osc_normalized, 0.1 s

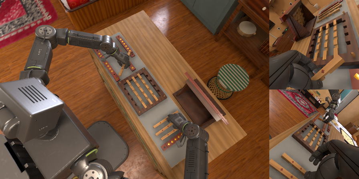R 459 -267 151, 0 1 -100, 18 98 1, 22, tips 13 22 105, 19 56 106, 5 56 105, -8 34 56, -18 33 50. L 516 186 91, 0 1 -100, -47 88 1, 11, tips 12 -26 105, 18 -49 104, 3 -49 104, -8 -34 55, -17 -33 50. Base. Camera 215 -252 1041, 24 27 -93, 74 -68 -1

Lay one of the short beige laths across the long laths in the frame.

[0.000, 0.000, 0.000, 0.000, 0.000, 0.000, 0.46, 0.000, 0.000, 0.000, 0.000, 0.000, 0.000, 0.000, 0.000, 0.000, 0.000, 0.000, 0.000, 0.000, 0.000, 0.000, -0.031, -0.136, 0.002, -0.001, 0.000, -0.207, 1.00, 0.000, 0.000, 0.000, 0.000, 0.000, 0.000, 0.000, 0.000, 0.000, 0.000, 0.000, 0.000, 0.000, 0.000, 0.000, 0.000, 0.000, 0.000]
